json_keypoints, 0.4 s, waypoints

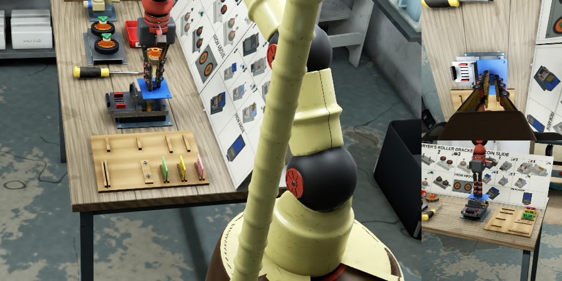R 721 -67 112, 0 0 -100, -31 -95 0, 11. Base. Camera -655 734 1113, 65 -48 -60, -53 -84 10
{"arm": {"points": [720.7, -67.3, 231.7, 725.7, -52.7, 111.7, 716.1, -82.2, 111.7]}, "base": [0.0, 0.0, 0.000]}

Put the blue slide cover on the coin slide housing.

{"arm": {"points": [723.1, -63.2, 211.5, 727.7, -53.7, 91.5, 721.3, -72.6, 91.4]}}
